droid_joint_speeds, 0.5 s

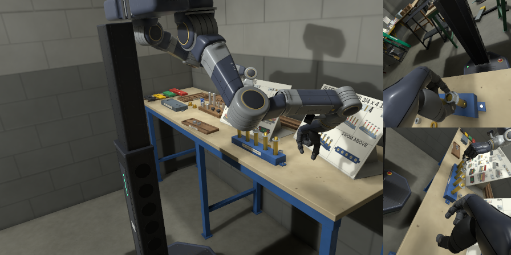R joints 84 50 -80 67 86 -90 -102, 376 -406 143, 0 0 -100, 14 99 0, 23, tips 16 20 124, 15 73 125, 7 43 74, -10 41 66, -21 39 60. L joints 13 62 -93 48 104 -85 -120, 438 54 119, 0 0 -100, 87 48 0, 9, tips 15 -30 124, 15 -63 125, 7 -45 63, -10 -42 56, -22 -42 51. Torso joints 809. Base. Camera -357 -979 595, 43 83 -35, 87 -48 -8

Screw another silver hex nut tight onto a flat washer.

[0.00, 0.00, 0.00, 0.00, 0.00, 0.00, 0.00, 0.76, 0.000, 0.000, 0.000, 0.000, 0.000, 0.000, 0.000, 0.000, 0.000, 0.000, 0.000, 0.000, 0.000, 0.000, 0.000, -0.25, 0.04, -0.01, -0.22, -0.08, -0.24, -0.49, 0.92, -0.001, 0.024, 0.005, -0.004, -0.021, 0.005, 0.000, 0.000, 0.000, 0.000, 0.000, 0.000, 0.000, 0.000, 0.000, 0.001, 0.000, 0.000, 0.000]
